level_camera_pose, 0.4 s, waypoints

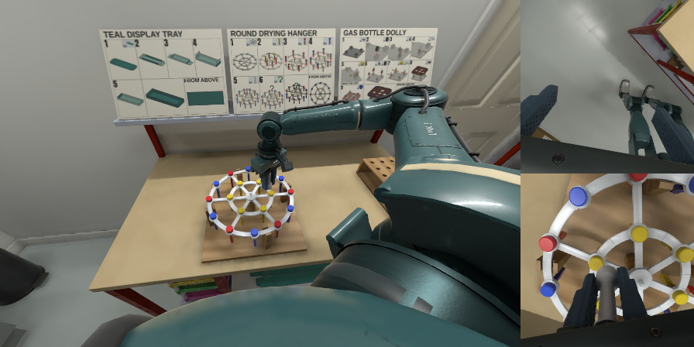R 28 416 416, 1 100 0, -72 0 -69, 24. L -545 251 -27, 0 100 0, 79 0 61, 110. Base. Head -37 42. Camera 1413, 0 67 75, 100 0 0
R507604354501600500428500431024 L364563243500600500579500561110 B500500500 E500500

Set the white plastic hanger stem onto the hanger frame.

R492608356500600500449500414000
